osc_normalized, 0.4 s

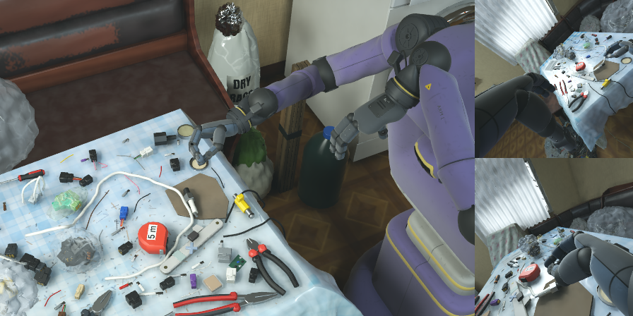R 673 -264 102, 60 70 -38, 78 -62 9, 0, tips 17 38 102, 26 43 104, 7 43 104. L 468 3 328, 0 0 -100, -100 0 0, 83, tips 17 11 104, 26 -92 107, 7 -92 107. Camera 1133 733 1315, -33 -59 -74, -90 44 4

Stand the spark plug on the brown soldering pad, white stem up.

[0.063, 0.015, 0.026, -0.200, 0.077, 0.094, 1.00, 0.011, 0.142, -0.053, 0.000, -0.094, -0.043, 0.000, -0.063, -0.025, 0.000, -0.001, 0.000, 0.000, 0.000, 0.000, -1.00, 0.000, 0.000, 0.000, 0.000, 0.000, 0.000, 0.000, 0.000, 0.000]
